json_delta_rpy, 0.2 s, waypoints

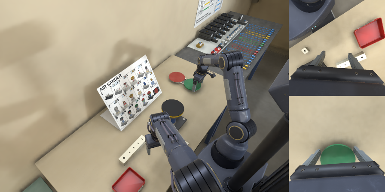R 436 -515 29, 0 0 -100, 0 100 0, 109. L 325 132 149, 0 0 -100, 57 82 0, 75. Base. Camera 89 508 969, 44 -54 -72, -77 -63 -1

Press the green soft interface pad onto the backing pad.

{"right": {"position": {"x": 1.3, "y": 0.8, "z": 0.0}}}
